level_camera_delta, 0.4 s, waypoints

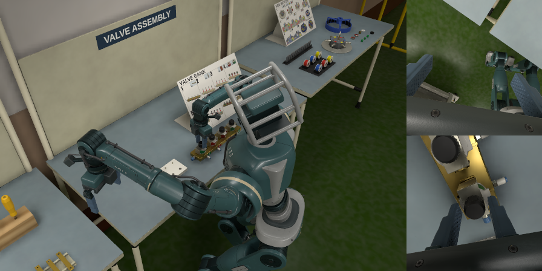R -10 1145 1252, 1 100 0, 61 -1 -79, 38. L -294 850 699, 0 100 0, 38 0 92, 110. Base. Camera 2039, 0 66 75, 100 0 0

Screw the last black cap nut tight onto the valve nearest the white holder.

R500501501500537500484 L500500500 B500500500
